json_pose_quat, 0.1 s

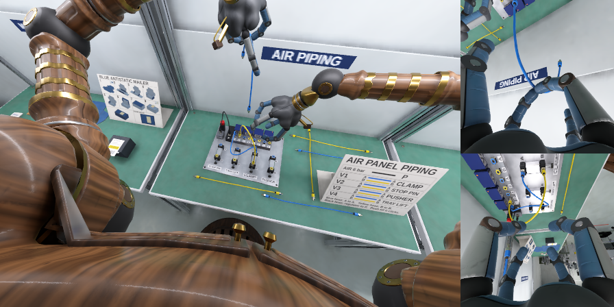R 567 -2 345, 0 54 -84, -64 65 41, 70, tips 0 -44 179, 45 0 179, 0 45 178, -45 0 179. L 717 104 605, 58 -22 -79, -20 90 -39, 0, tips 0 7 164, 115 0 177, 0 -10 163, -116 0 177. Base. Camera 104 18 876, 49 13 -86, 25 -97 0
{"right": {"position": [0.567, -0.002, 0.345], "rotation": [0.096, -0.328, 0.902, 0.263], "gripper": 0.070, "thumb": [0.000, -0.044, 0.179], "index": [0.045, 0.000, 0.179], "middle": [0.000, 0.045, 0.178], "ring": [-0.045, 0.000, 0.179]}, "left": {"position": [0.717, 0.104, 0.605], "rotation": [0.282, -0.155, 0.932, -0.164], "gripper": 0.000, "thumb": [0.000, 0.007, 0.164], "index": [0.115, 0.000, 0.177], "middle": [0.000, -0.010, 0.163], "ring": [-0.116, 0.000, 0.177]}, "base": [0.000, 0.000, 0.000]}

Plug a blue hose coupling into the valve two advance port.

{"right": {"position": [0.566, -0.002, 0.345], "rotation": [0.098, -0.328, 0.902, 0.265], "thumb": [0.000, -0.045, 0.179]}, "left": {"position": [0.732, 0.096, 0.605], "rotation": [0.292, -0.141, 0.930, -0.170], "thumb": [0.000, -0.011, 0.146], "middle": [0.000, 0.017, 0.138], "ring": [-0.115, 0.000, 0.177]}}
